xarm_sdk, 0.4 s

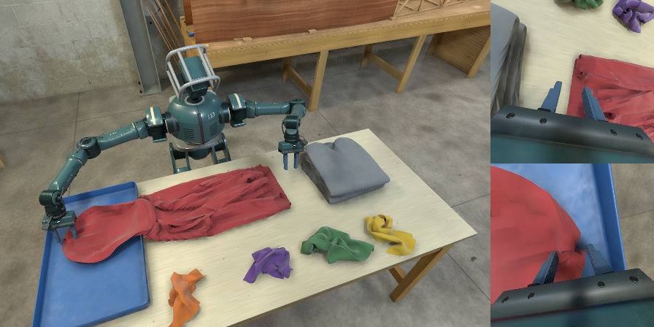R 460 -669 824, 25 -7 -97, 0 -100 7, 55. L 474 351 961, 41 -11 -90, -2 -99 11, 40. Base. Camera 1340 -149 1938, -68 22 -70, 30 95 0
right.set_servo_cartesian([459.9, -668.7, 824.1, 176.0, -14.5, 1.0])
right.set_gripper_position(426)
left.set_servo_cartesian([474.0, 351.0, 960.8, 172.9, -24.3, 2.1])
left.set_gripper_position(309)
base.move(0.0, 0.0, 0.0)

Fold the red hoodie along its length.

right.set_servo_cartesian([459.8, -668.7, 824.1, 176.0, -14.6, 1.0])
right.set_gripper_position(43)
left.set_servo_cartesian([474.1, 350.9, 960.8, 173.0, -24.3, 2.0])
base.move(-0.1, 0.2, 0.0)
